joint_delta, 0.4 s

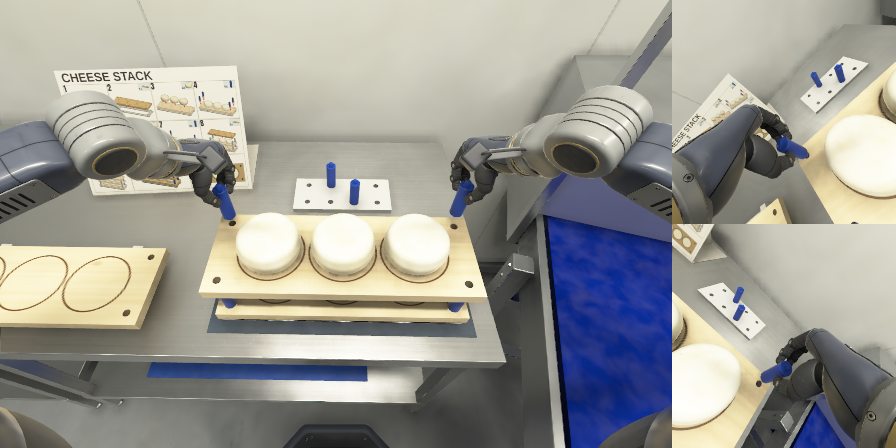R joints 65 90 -81 112 68 -67 40, 495 -223 235, 4 0 -100, 98 18 4, 17, tips 15 32 124, 24 64 125, 6 63 124, -10 43 56, -22 42 51. L joints 62 93 -85 111 70 -63 43, 497 201 226, 3 -1 -100, -98 22 -3, 17, tips 15 -31 123, 23 -63 125, 6 -62 125, -10 -43 56, -22 -42 51. Torso joints 579. Base. Head 0 52. Camera 107 0 634, 62 0 -78, 0 -100 0

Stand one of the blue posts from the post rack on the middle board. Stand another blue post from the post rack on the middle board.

R519485488513490506494485t501511497i499494499m500495498r500499500l500500500 L500498497499498501499485t501489496i499506498m500505498r500500500l500500500 T501 B500500500 E501500
